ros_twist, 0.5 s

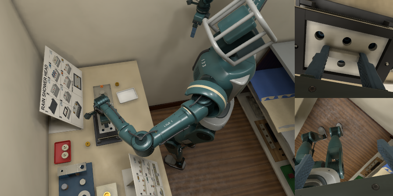R 249 -251 347, 0 0 -100, 0 -100 0, 110. L 471 393 81, 1 0 -100, 65 -76 1, 49. Base. Camera 90 778 1195, 19 -48 -85, -89 -46 6

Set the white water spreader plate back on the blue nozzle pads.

right_twist: {linear: {x: 0.000, y: 0.000, z: 0.000}, angular: {x: 0.00, y: 0.00, z: 0.00}}
right_gripper: {position: 0.110}
left_twist: {linear: {x: 0.000, y: 0.000, z: -0.013}, angular: {x: -0.01, y: 0.01, z: 0.00}}
left_gripper: {position: 0.039}
cmd_vel: {linear: {x: 0.000, y: 0.000}, angular: {z: 0.000}}
